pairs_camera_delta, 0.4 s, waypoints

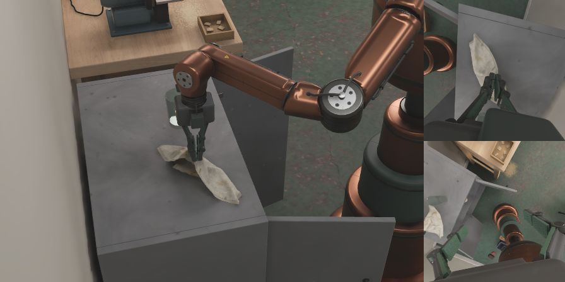R 187 -567 1907, 3 75 66, 53 -58 62, 138. L -41 32 1703, 2 75 66, -99 12 -11, 3. Camera 2177, -3 -75 -67

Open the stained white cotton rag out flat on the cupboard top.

R: position x=+0 y=+0 z=+0 rotation rx=+0.0 ry=-0.1 rz=+0.0 | L: position x=+45 y=-44 z=+17 rotation rx=+0.1 ry=-1.4 rz=-1.3 grip=+2
